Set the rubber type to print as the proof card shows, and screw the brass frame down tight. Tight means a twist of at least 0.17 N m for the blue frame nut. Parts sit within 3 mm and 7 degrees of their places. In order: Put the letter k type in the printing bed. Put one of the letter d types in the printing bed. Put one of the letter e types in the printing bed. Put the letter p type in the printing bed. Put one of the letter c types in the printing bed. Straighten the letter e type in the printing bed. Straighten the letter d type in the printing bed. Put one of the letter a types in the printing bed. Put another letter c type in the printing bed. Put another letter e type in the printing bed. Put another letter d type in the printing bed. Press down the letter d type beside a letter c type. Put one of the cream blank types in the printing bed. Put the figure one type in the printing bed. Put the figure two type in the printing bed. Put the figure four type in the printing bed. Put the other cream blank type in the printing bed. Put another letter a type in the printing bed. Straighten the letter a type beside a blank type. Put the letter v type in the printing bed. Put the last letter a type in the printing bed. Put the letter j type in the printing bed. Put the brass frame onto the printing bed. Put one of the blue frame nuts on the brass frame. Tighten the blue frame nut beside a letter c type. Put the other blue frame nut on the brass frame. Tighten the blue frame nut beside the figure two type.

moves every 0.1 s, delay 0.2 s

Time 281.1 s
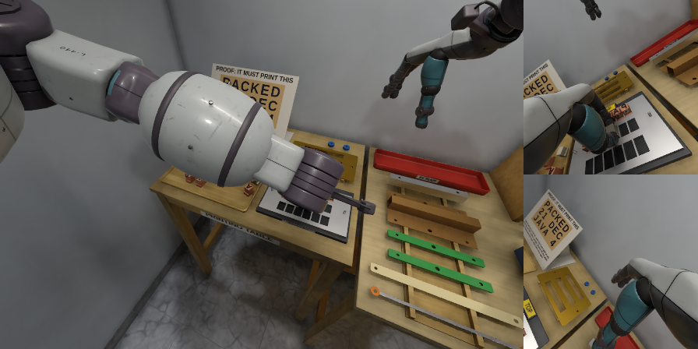C546 R585559365500600500495500600119t521486652i530630654m506630654e657564269 L534611336503599510468511406004t522459653i524425654m509445580e417519324 E497546

L499498500
L500500501
L501501500
L501502500
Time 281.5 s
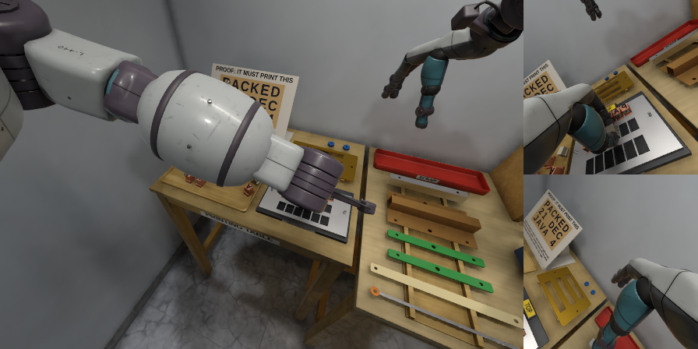C546 R585559365500600500495500600119t521486652i530630654m506630654e656564269 L534611335503599510468510406004t522459653i524425654m509445580e417519324 E497546

hold
L500502500
hold
L499501501
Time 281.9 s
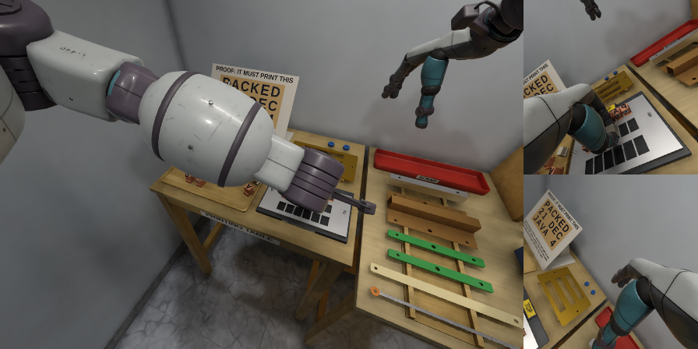C546 R585559365500600500495500600119t521486652i530630654m506630654e657564269 L534611335503599510468510406004t521459653i524425654m509445580e417520324 E497546

L500500502
hold
L501499501
L502499500
